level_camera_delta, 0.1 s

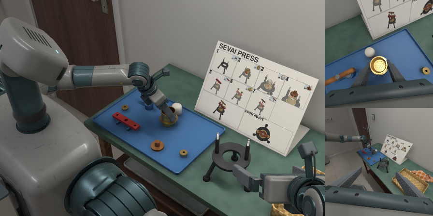R 203 713 613, -17 58 80, 98 16 9, 128. L -21 1075 1236, 37 90 22, 51 0 -86, 58. Base. Camera 1133, -3 65 76, 100 4 0

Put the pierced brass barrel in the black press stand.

R500500500 L500488500500500500491 B500500500
